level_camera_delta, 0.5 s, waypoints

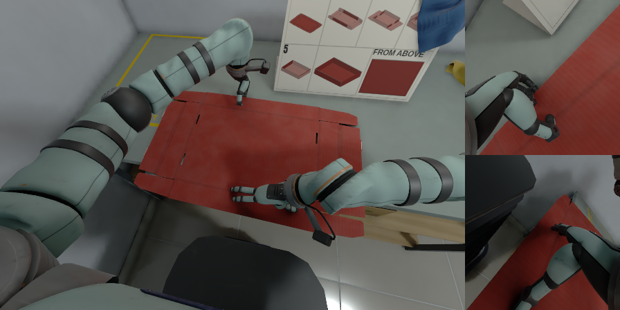R 58 463 97, 2 100 0, -97 2 24, 81, tips 14 -32 89, 22 117 85, -2 127 86. L 8 441 416, -11 87 -48, -20 -50 -84, 28, tips 13 -12 91, 13 -67 91, 5 -37 62. Base. Head 12 48. Camera 1236, -5 89 46, 100 5 0

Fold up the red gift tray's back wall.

R500501500500500500499t499501500i500500500m517493508 L500500497500500500500t500500500i500500500m500500500 B500500500 E499500
